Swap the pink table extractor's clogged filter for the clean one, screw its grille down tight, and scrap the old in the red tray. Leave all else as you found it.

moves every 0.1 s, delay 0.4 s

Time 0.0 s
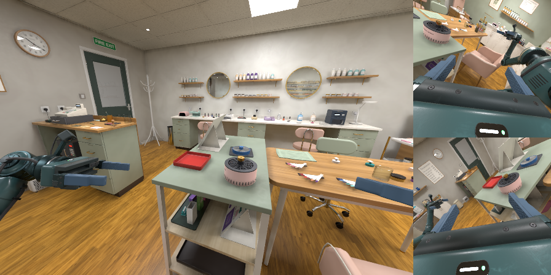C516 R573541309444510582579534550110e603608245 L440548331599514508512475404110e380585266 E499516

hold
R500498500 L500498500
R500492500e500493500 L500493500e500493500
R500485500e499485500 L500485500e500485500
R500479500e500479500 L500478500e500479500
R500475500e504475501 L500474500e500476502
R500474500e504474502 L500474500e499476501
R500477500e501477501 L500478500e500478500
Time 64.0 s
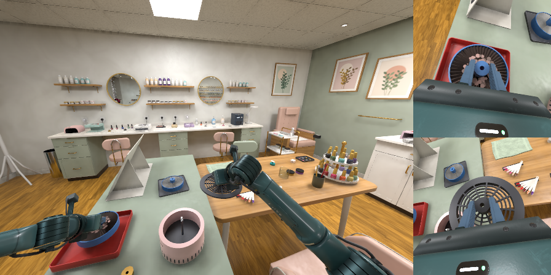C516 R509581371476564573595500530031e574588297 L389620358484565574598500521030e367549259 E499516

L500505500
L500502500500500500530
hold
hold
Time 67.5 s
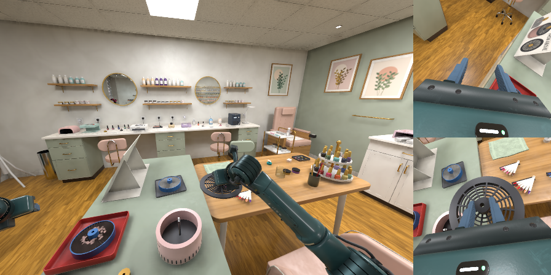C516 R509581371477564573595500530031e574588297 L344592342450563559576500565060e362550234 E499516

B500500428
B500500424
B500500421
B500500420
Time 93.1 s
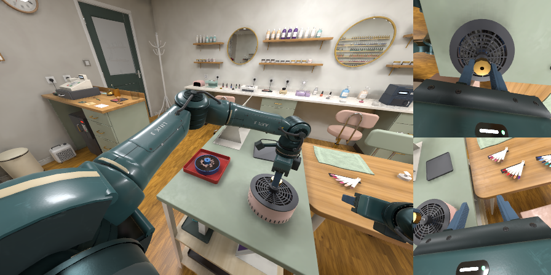C530 R605591311536564568588500453063e604592210 L561600339500600500556500583034e487529338 E539530

L500501500
L500503500501502500500
L500502500501513500500
L499501500500526500500
L500499500500541500500
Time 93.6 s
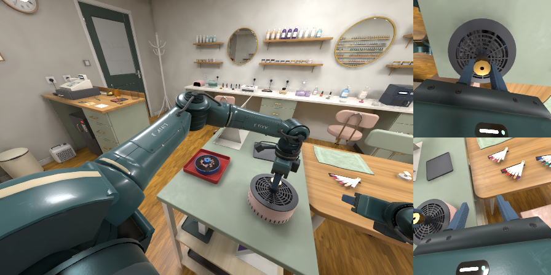C530 R605591311536564568588500453063e604592210 L561602339500600500556500583034e487531338 E539530

L499499500500552500500
L499499500500556500500
L499499500501557500500
L499499500501557500500
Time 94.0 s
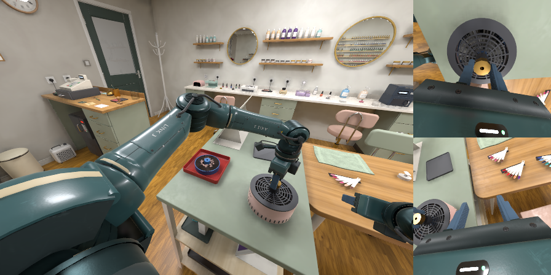C530 R605591311536564568588500453063e603591210 L561603339500600500576500565034e487531338 E539530

L499499500500557500500
L499499500500557499500
L499499500501557499500
L499499500501558499500
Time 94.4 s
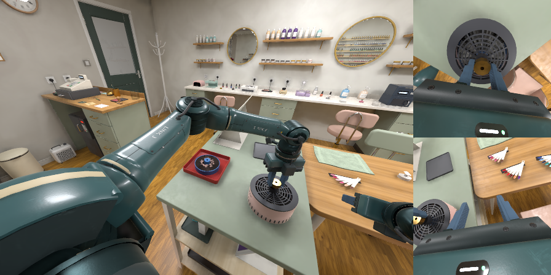C531 R605591311536564568588500453063e604591210 L561603339500600500598500479034e487534338 E539530

L499499500500558500500e500500500
L499499500500558500500
L499499500500557500500
L499499500501557500500
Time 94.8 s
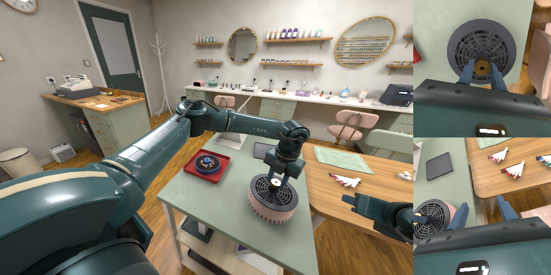C531 R605591311536564568588500453063e604591210 L561603339500600500559500419034e487536339 E539530

L499499500501557500500
L499499500501557500500
L499499500501558499500
L499499500501557499500
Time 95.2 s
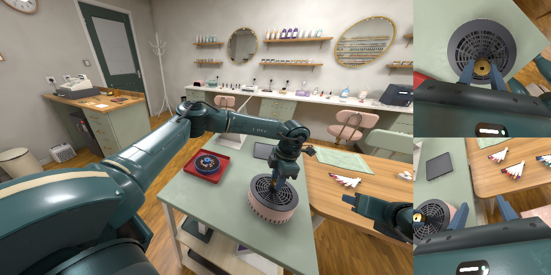C531 R605590311536564568588500453063e604591210 L561603339500600500479500402034e487537339 E539530

L499499500501557499500
L499499500501558499500e499500501
L499499500501558499500
L499499500501557499500
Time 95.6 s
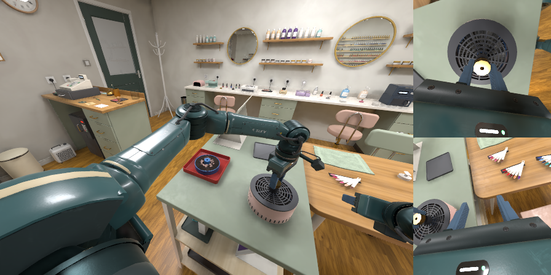C531 R605590311536564568588500453063e604591210 L561603339500600500413500450034e487538339 E539530

L499499500501557499500
L499499500500557499500
L499499500500555500500
L499499500500543500500
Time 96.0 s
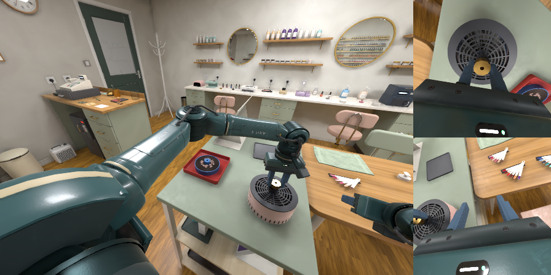C530 R605591311536564568588500453063e603592210 L561604339500600500405500531034e486540339 E539530

L499499500500528500514
L499499500500514500508
hold
hold
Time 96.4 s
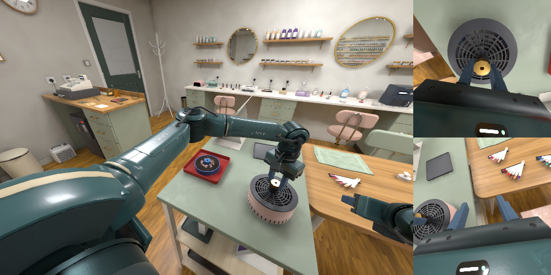C531 R605591311536564568588500453063e603592210 L561604339500600500456500590034e486541339 E539530

hold
hold
hold
hold
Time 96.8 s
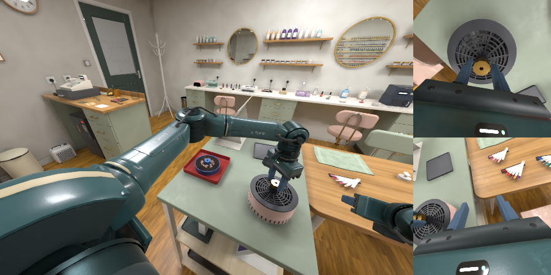C530 R605591311536564568588500453063e603592210 L561604339500600500473500596042e486541339 E539530

L500501500500478500500
L500501500500456500500e499497500
Re500502502 L500500500500445500500
L500499500500445500500e501494499
L500500500499445500500
L501499500500444500500
L500500500500444500500
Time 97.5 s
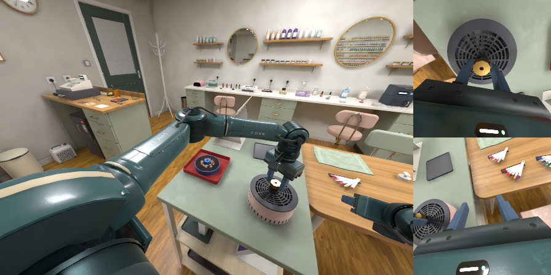C530 R605591311536564568588500453063e603592210 L561604339500600500445500584042e486541339 E539530

L500500500500445500500
L500500500499445500500
L500500500499445500500
L500500500500445500500
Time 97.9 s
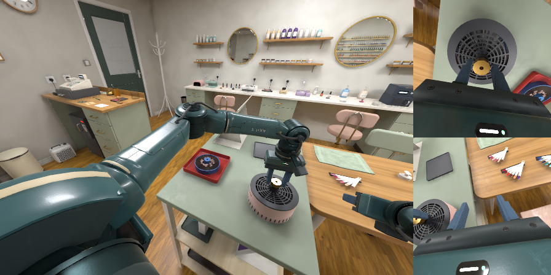C530 R605590311536564568588500453063e604591210 L561602339500600500400500508042e487538339 E539530

L500500500500445500500
L500501500500445500500
L500501500500444500500
L500500500500444500500
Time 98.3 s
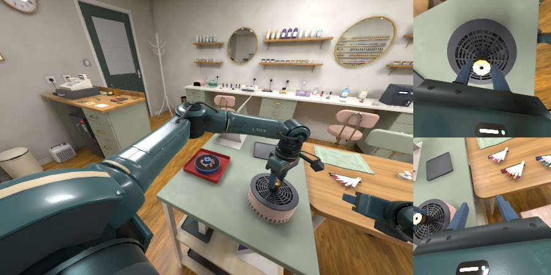C530 R605590311536564568588500453063e604591210 L561602339500600500419500441042e487537339 E539530

L500500500499445500500e501493499
L500500500499445500500
L500499500500444500500
L500500500500444500500
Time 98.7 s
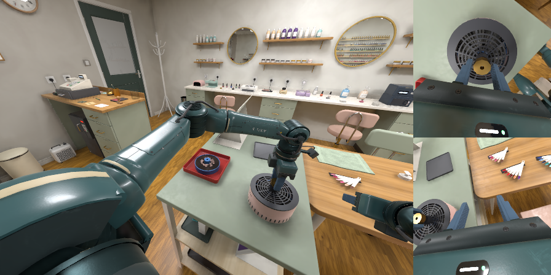C530 R605590311536564568588500453063e604591210 L561603339500600500487500401042e487537339 E539530

L500500500500445500500
L500500500499445500500
L500500500499445500500
L500500500500445500500
